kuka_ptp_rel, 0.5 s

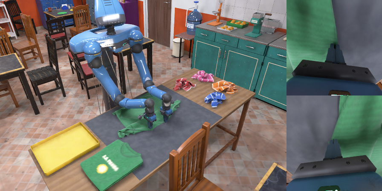R joints -13 34 80 0 -113 -77, 607 -95 830, 2 0 -100, -100 0 -2, 2. L joints -16 38 70 0 -108 -74, 621 62 815, -1 0 -100, 100 0 -1, 5. Torso joints 578. Base. Camera 1566 -929 1981, -65 52 -56, 65 76 -3

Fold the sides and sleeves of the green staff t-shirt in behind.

R: PTP_REL {A1 -0.20, A2 -0.21, A3 1.15, A4 -0.56, A5 0.14, A6 0.00}
R: GRIP(41.1)
L: GRIP(7.0)
